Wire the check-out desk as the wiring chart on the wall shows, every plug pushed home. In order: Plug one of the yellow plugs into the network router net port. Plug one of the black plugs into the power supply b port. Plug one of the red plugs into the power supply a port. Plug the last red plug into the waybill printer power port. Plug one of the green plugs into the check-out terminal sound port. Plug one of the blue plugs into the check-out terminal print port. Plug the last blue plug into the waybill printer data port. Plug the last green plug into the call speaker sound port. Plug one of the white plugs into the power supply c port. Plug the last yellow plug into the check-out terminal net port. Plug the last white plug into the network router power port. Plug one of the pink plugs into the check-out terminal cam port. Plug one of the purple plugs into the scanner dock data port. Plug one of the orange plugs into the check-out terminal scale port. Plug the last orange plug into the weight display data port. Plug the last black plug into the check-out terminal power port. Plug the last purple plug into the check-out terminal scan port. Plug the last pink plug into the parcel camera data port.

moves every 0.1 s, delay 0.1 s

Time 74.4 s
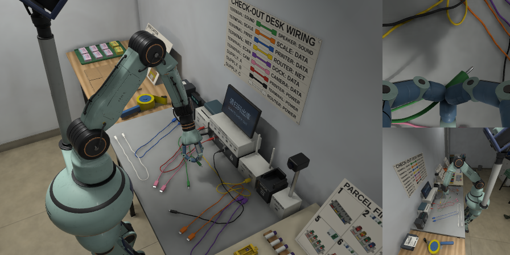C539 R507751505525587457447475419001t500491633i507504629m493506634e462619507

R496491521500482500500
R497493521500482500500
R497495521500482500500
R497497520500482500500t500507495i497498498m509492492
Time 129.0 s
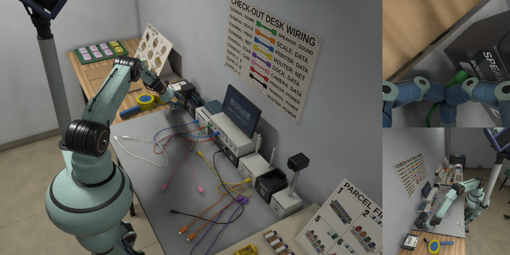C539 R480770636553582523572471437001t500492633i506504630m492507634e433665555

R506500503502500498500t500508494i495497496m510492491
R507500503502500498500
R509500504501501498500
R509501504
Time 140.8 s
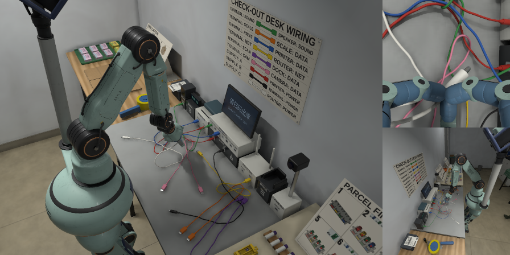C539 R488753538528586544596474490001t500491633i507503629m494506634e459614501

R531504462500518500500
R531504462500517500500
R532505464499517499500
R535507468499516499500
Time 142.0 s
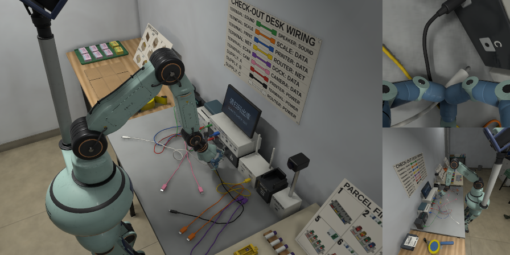C539 R532768517547586521574474438001t500491633i507503629m494506634e480631496

R507502504t500506496i496498498m509492492
Rt500505496i497499499m508493493
hold
hold
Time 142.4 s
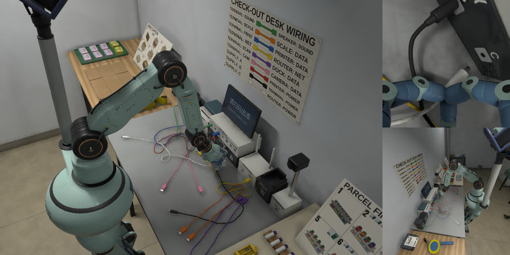C539 R535770519548585520574474438001t500491633i507503630m494506634e481633497

R501500501500501500500
R503500502
R504500503500501500500
R504500503500502500500
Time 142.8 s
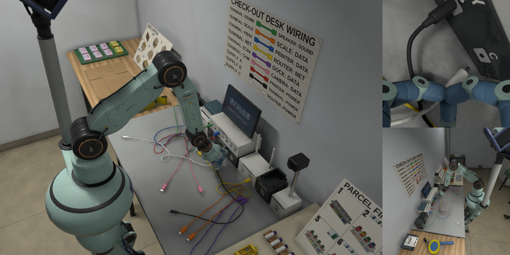C539 R536770519548585520573474437001t500491633i507503630m494506634e481633497

R504500502
R504500502499501499500
R505500502
R505500502500501500500
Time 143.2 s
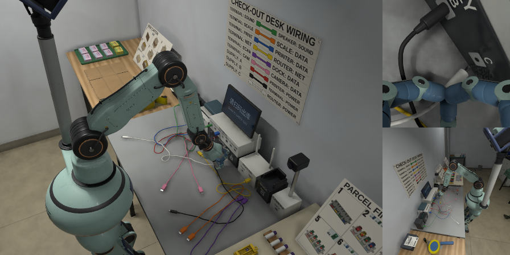C539 R537770520549585519572473436001t500491633i507503630m494506634e481634498

R504500502
R504500502500501500500
R504500503
R505500503
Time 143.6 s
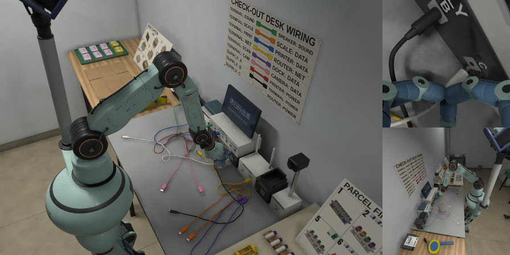C539 R540770521549585518571473435001t500491633i507503630m494506634e481634498

R505499502
R505499502501500498500
R505500503502500497500t500507496i496499498m509492493
R506500503502500496500t500507495m510492491
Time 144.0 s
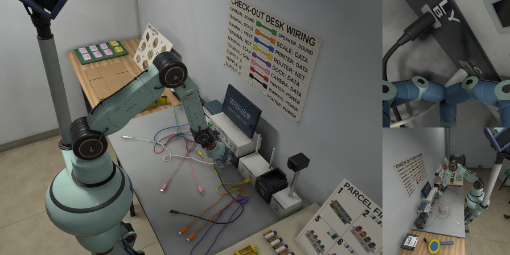C539 R541770522550585518570473435001t500491633i507503630m494506634e482635499

R507500503502500496500t500508495i495498497m511492491
R508500504502500496500
R509499505502500496500
R509500504
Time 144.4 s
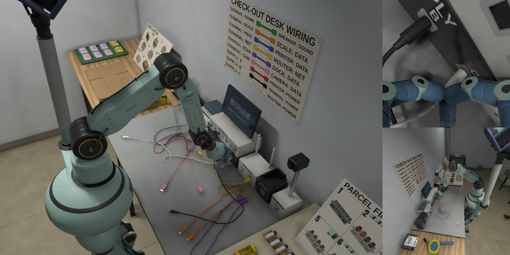C539 R542770523554582520569471434001t500490633i506503630m493506634e482636499

R509500504
R501501501500500500500
R501500500
hold
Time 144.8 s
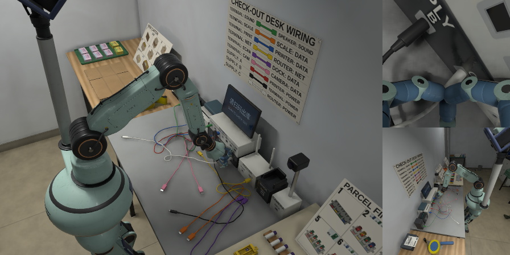C539 R542770523555581521569470434001t500491633i506503630m493506634e482636499

hold
hold
hold
R500500500500500499500
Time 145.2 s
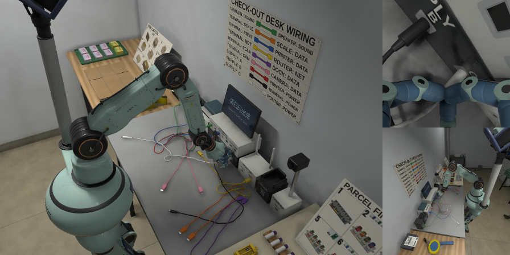C539 R542770523555581521569470434001t500491633i506503630m494506634e483636499

R499500499t500506496i497499498m508493493
R497500499t500500498i502502501m501497496
R496500498t500495499i506504502m495501498
R494499497t500494500i506505503m493501499
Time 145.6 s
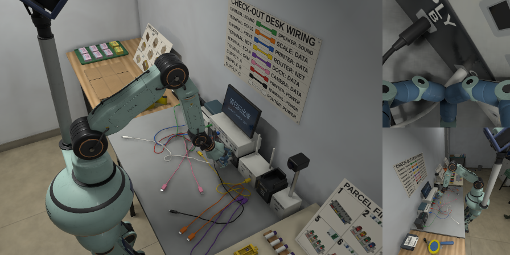C539 R542770523555581521569470434002t500490632i507503630m493506633e482636499

R493496496m493502500
R492490496500498500500i502502501m496501500
R490484495500495500500
R491483495500490501500
